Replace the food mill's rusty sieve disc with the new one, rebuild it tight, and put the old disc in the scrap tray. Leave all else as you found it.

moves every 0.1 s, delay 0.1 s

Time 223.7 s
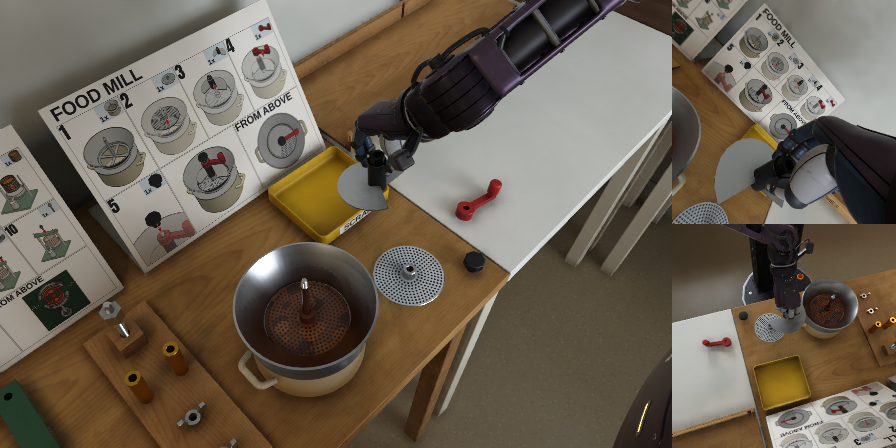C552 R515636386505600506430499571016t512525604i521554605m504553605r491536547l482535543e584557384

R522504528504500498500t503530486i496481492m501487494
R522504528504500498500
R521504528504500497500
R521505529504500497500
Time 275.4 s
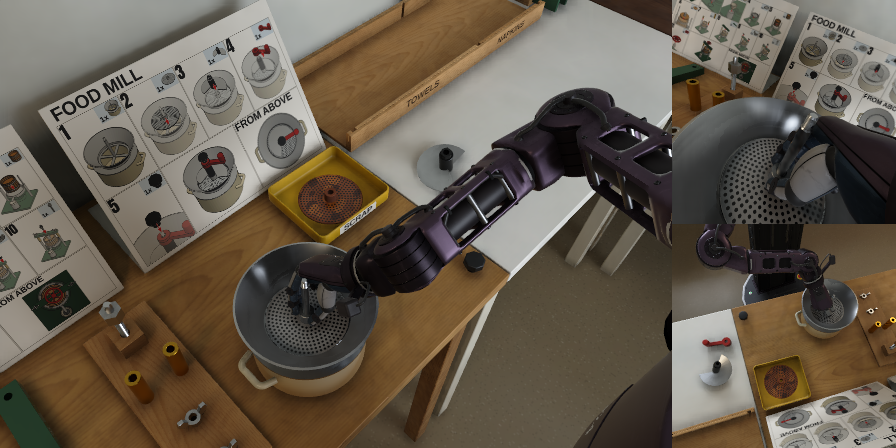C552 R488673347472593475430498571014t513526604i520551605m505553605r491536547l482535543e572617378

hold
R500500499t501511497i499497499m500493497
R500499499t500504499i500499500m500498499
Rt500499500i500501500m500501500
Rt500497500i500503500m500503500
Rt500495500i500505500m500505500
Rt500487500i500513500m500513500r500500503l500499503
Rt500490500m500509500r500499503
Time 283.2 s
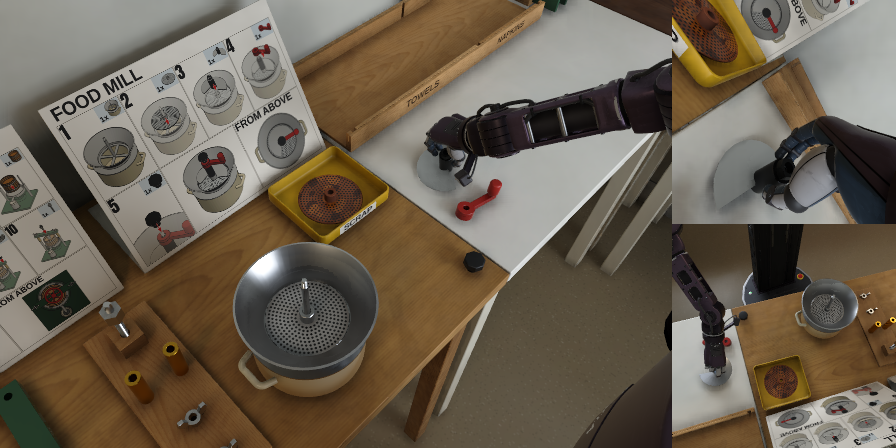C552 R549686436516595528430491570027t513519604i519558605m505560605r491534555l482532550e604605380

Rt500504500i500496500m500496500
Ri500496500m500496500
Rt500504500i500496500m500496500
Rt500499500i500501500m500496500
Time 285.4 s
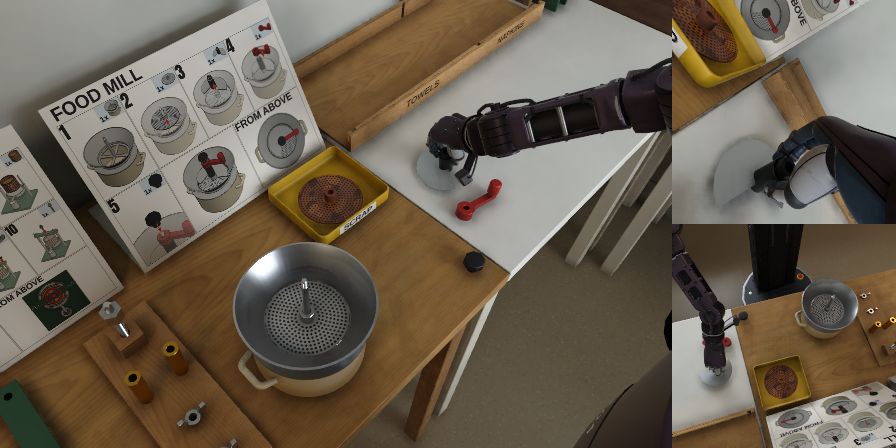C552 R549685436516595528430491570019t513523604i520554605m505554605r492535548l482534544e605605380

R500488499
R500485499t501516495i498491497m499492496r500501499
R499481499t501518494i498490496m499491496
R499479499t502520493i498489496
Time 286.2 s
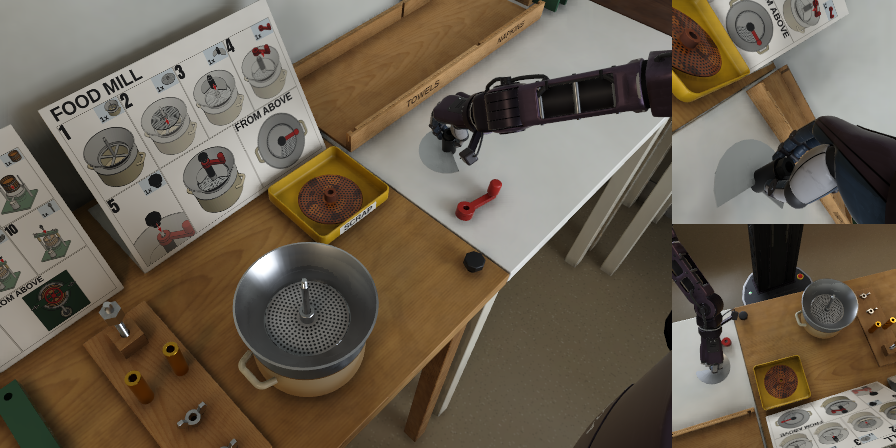C552 R549674436516595528430491570018t513523604i520554605m505553605r492536547l482535543e609599379

hold
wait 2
R499495498e498494501
R499489498e499488501
R499482499e500483500
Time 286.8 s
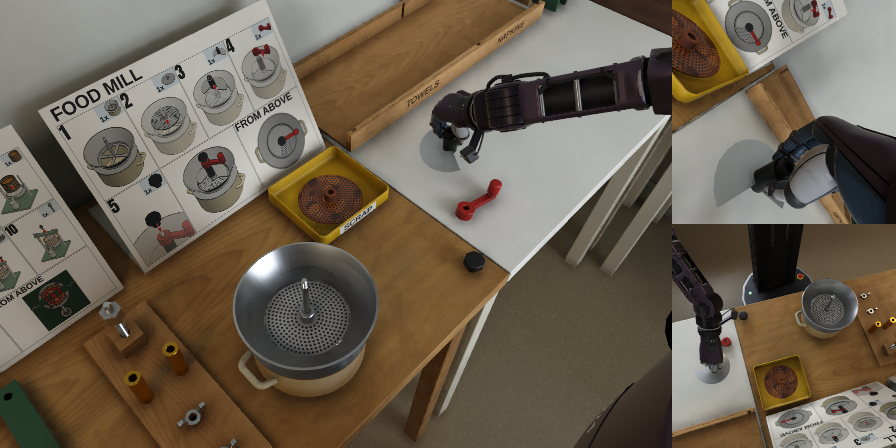C552 R548672437516595528430491570018t513523604i520554605m505553605r492536547l482535543e609597380

R500476499e501480500
R501473499e502477499
R500473498e501476500
R500476498e500478500
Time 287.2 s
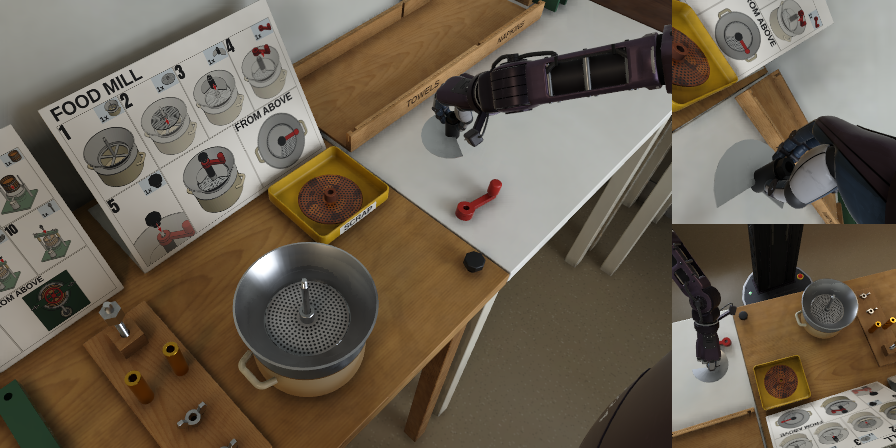C552 R549663437516595528430491570018t513523604i520554605m505553605r492536547l482535543e610591380

R499476499e499478500
R500476499e500477500
R500476499e500477500
R500477498e499477500
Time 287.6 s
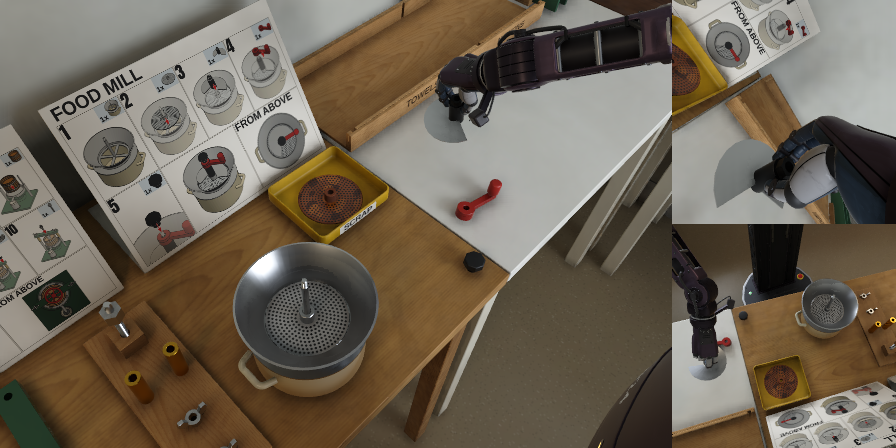C552 R549654437516595528430491570018t513523604i520554605m505553605r492536547l482535543e610582379

R500475499e499476500
R499474499e499475500
R499474499e500475500
R499477498e499477500
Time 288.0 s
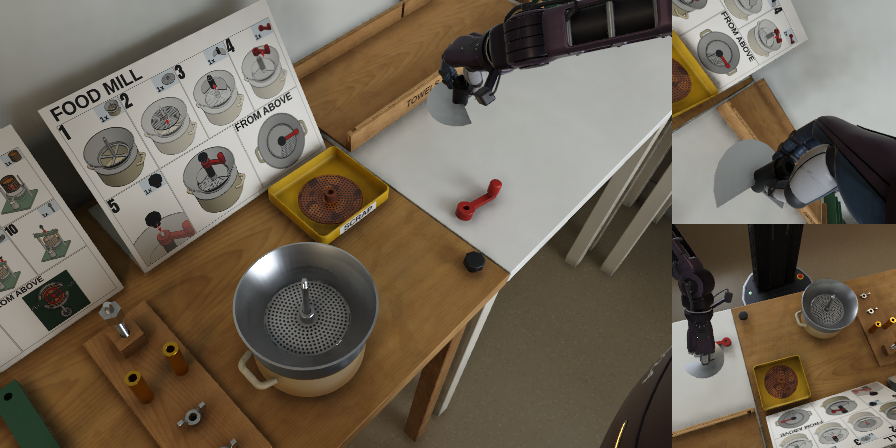C552 R549643437516595528430491570018t513523604i520554605m505553605r492536547l482535543e609569380

R500482498e497479501
R500489498
hold
hold
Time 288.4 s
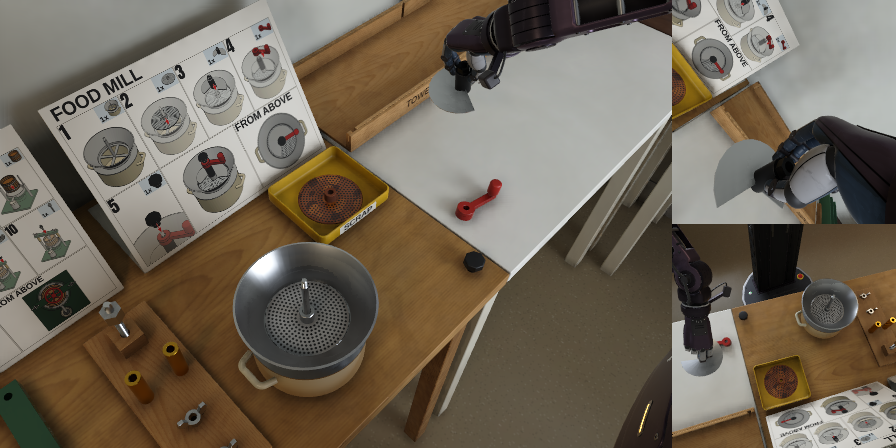C552 R548639436516595528430491570018t513523604i520554605m505553605r492536547l482535543e609564380

hold
R500498499
hold
R498498497
R491497486498500501500
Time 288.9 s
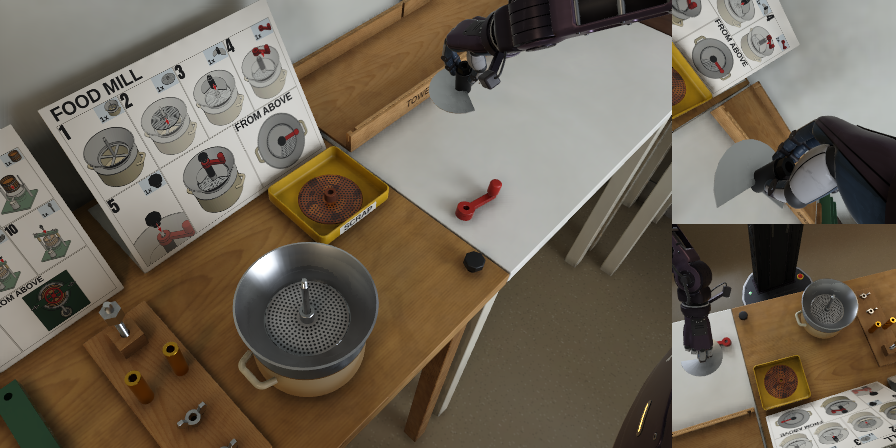C552 R549639436516595528430491570018t513523604i520554605m505553605r492536547l482535543e609564380

R482497475497500502500
R478496468496500502500
R477496466496500502500
R478497466496500502500
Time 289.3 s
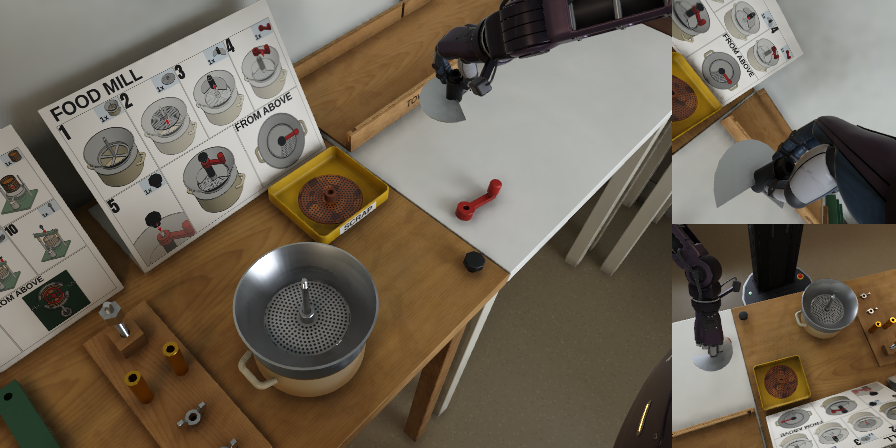C552 R542638427513596524430492571018t513523604i520554605m505553605r492536547l482535543e608564380

R478497467496500503500t501521493
R478497467496500503500
R477496465495499502500
R477495465495499502500e488500503
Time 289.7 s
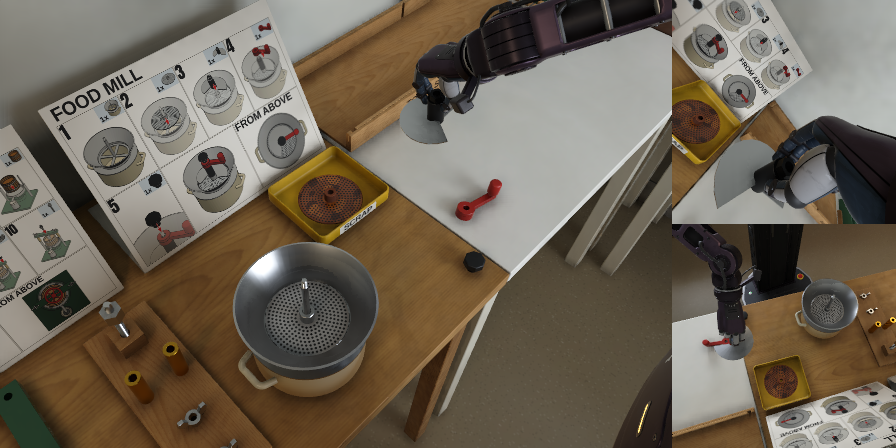C552 R534637416510598519430493571018t513523604i520554605m505554605r492536547l482535543e606565380

R477494464496500502500e488500503
R477494465496500503500e486501503
R477495465496500503500
R478495467496500502500
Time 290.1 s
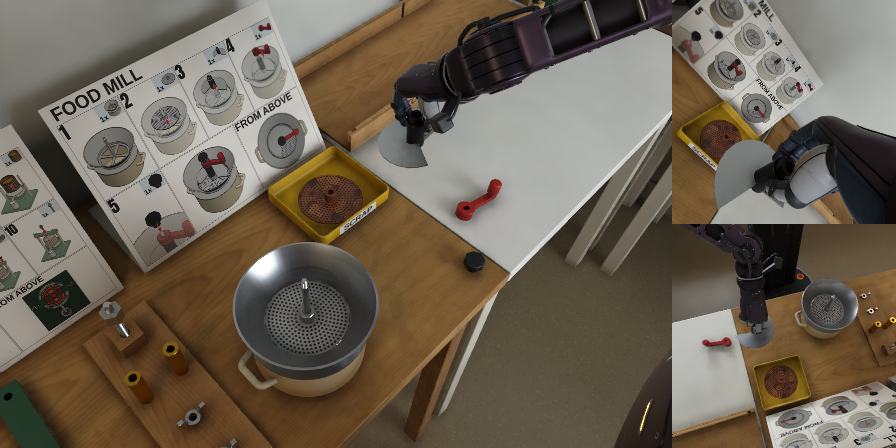C552 R524635400507599513430495571018t513523604i520554605m505554605r492536547l482535543e599566382

R479495468496500502500
R478495468496499502500
R477495467495499503500
R478495466495500503500e479505501
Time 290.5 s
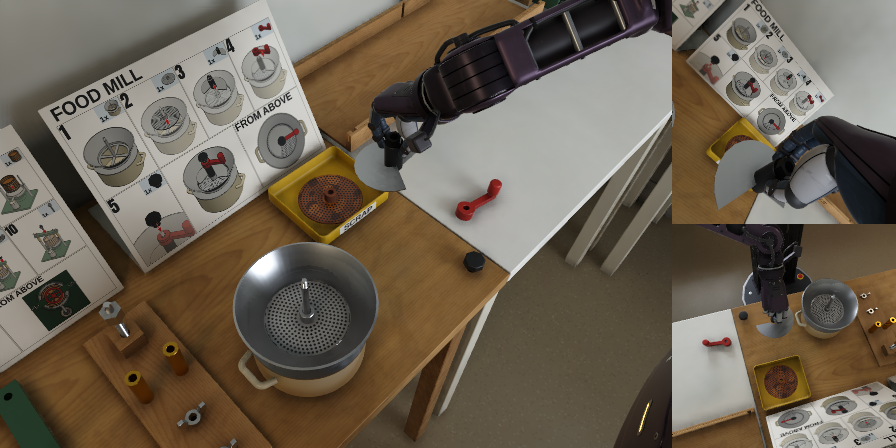C552 R516634388504600507430497571018t512523604i520554605m505554605r492536547l482535543e592569382

R478496465496500503500e477504501
R477496465496499502500e475505500
R477496465496499502500e474506499
R478497466e473507498
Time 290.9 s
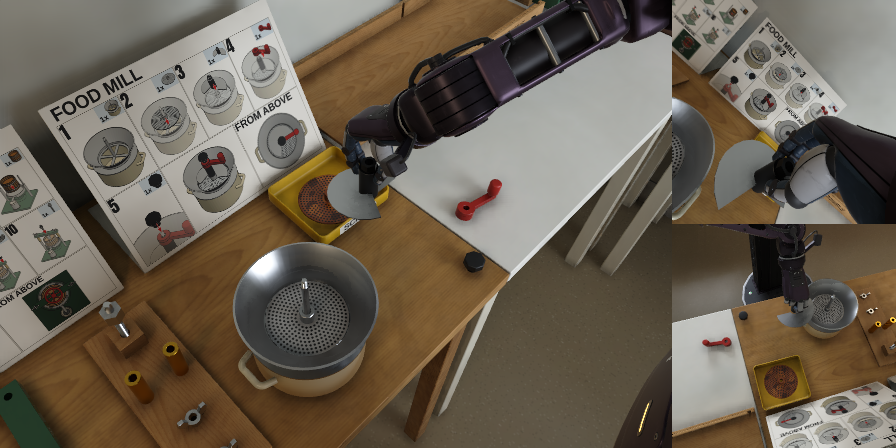C552 R507632374500600501429499571018t512523604i520554605m505554605r492536547l482535543e582571382

R480499468e469504497
R480500470e465496497
R480500470e462491496
R480501470e460488494
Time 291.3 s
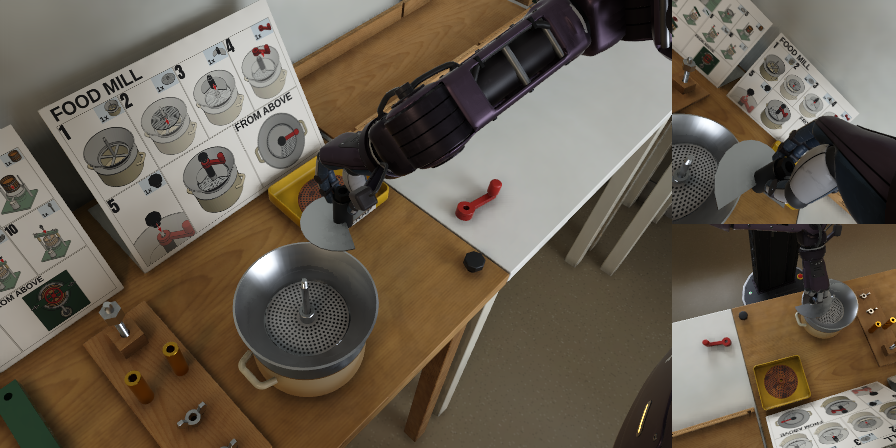C552 R499632362499600500429500571018t512523604i520554605m505554605r492536547l482535543e568570381

R480501471e460486492
R481500471e459484489
R483499472e462484488
R489499481e475489491
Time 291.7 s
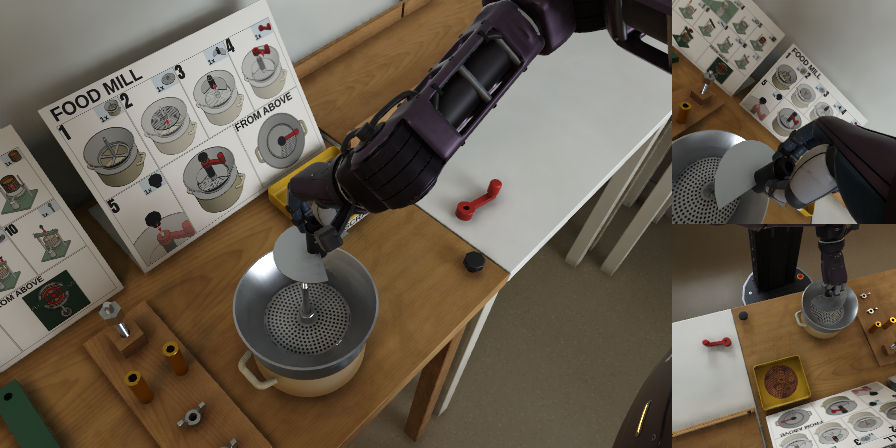C552 R491633350499600500429500571018t512523604i520554605m505554605r492536547l482535543e552565377

hold
hold
hold
hold
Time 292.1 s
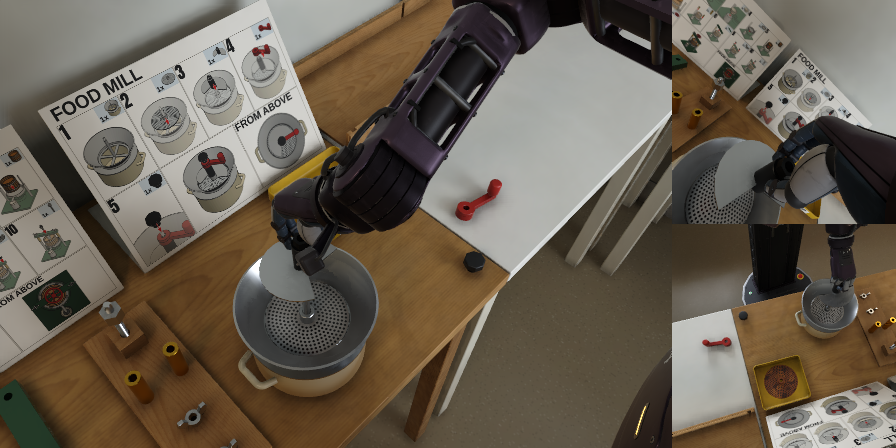C552 R489633347499600500429500571018t512523604i520554605m505554605r492536547l482535543e550564376

R499503498e498500499
R498507497501501501500e494500497
R498510498e493501496
R498510499501502501500e493501496
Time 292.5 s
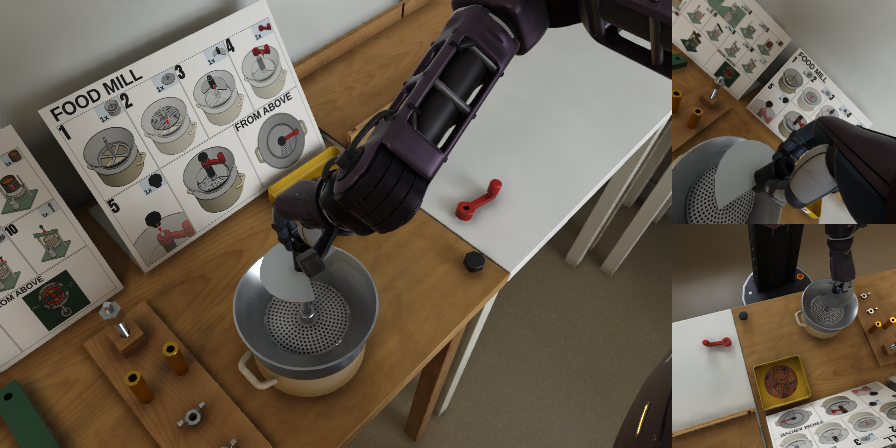C552 R489635347499600500430499571018t512523604i520554605m505554605r492536547l482535543e548564375

R499508499501501501500e494499497
R500505499e494497497
R500504499e495495498
R499504498e494496497
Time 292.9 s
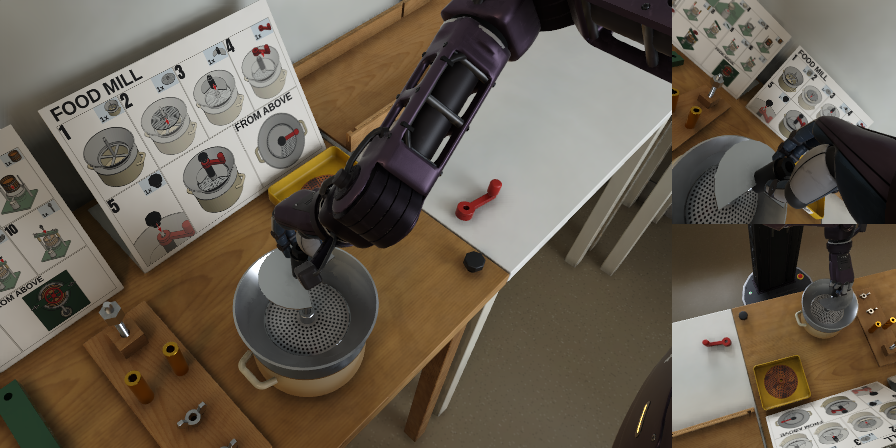C552 R488638348498600501431497572018t512523604i520554605m505554605r492536547l482535543e546563374

R499504498
R499504498
hold
hold
